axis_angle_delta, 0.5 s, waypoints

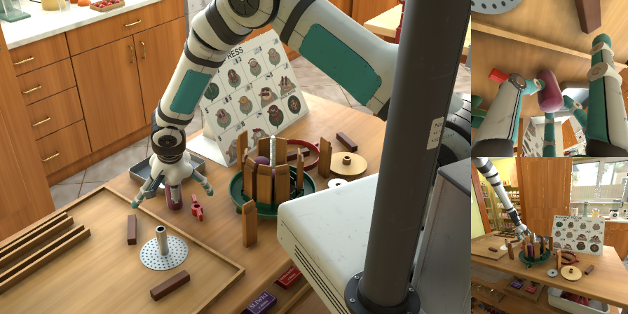R 636 261 67, 37 -7 -93, 91 -18 37, 40, tips 0 -27 146, 100 -32 140, 17 23 146, -17 23 146, -89 -29 145. Base. Camera -372 504 847, 77 -32 -56, -40 -92 -3

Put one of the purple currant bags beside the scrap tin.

position: -0.1 0.0 -0.2; rotation: 0.48 0.86 0.16 0.1; gripper: 5.0; thumb: 0.0 -0.8 0.0; index: 0.3 -0.1 -0.2; middle: 0.4 0.4 0.0; ring: -0.4 0.4 0.0; little: -0.6 -0.2 -0.3
base: 0.0 0.0 0.0
